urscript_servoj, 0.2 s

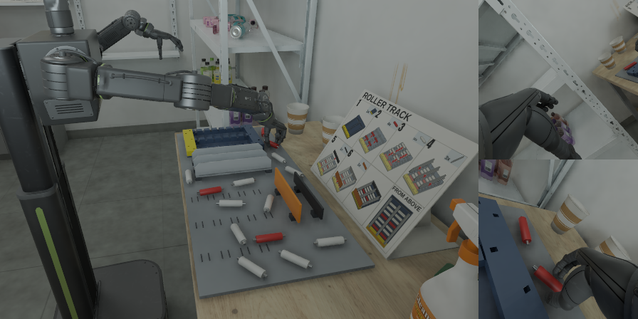R joints 83 14 -108 54 77 -36 31, 689 -56 24, 0 0 -100, 93 36 0, 30, tips 13 18 104, 20 60 105, 5 61 105, -9 34 55, -18 33 51. L joints 132 116 -103 130 78 -68 16, 389 441 280, 31 0 -95, -95 0 -31, 81, tips 13 10 103, 18 -89 104, 3 -90 105, -11 -90 102, -24 -88 86. Torso joints 787. Base. Camera 252 -1100 541, 25 85 -46, 96 -28 0
servoj([1.4421, 0.2429, -1.8844, 0.9347, 1.3381, -0.6240, 0.5374]) # right
rq_move(159) # right
set_thumb([0.013, 0.018, 0.104]) # right
set_index([0.020, 0.060, 0.105]) # right
set_middle([0.005, 0.061, 0.105]) # right
set_ring([-0.009, 0.034, 0.055]) # right
set_little([-0.018, 0.033, 0.051]) # right
servoj([2.3113, 2.0274, -1.8003, 2.2768, 1.3556, -1.1826, 0.2792]) # left
rq_move(0) # left
set_thumb([0.013, 0.010, 0.103]) # left
set_index([0.018, -0.089, 0.104]) # left
set_middle([0.003, -0.090, 0.105]) # left
set_ring([-0.011, -0.090, 0.102]) # left
set_little([-0.024, -0.088, 0.086]) # left
set_torso([0.787])
set_base([0.000, 0.000, 0.0000])

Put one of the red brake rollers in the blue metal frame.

rq_move(184) # right
set_thumb([0.013, 0.022, 0.104]) # right
set_index([0.020, 0.056, 0.105]) # right
set_middle([0.005, 0.057, 0.105]) # right
set_little([-0.018, 0.034, 0.050]) # right
set_base([0.000, 0.000, -0.0002])
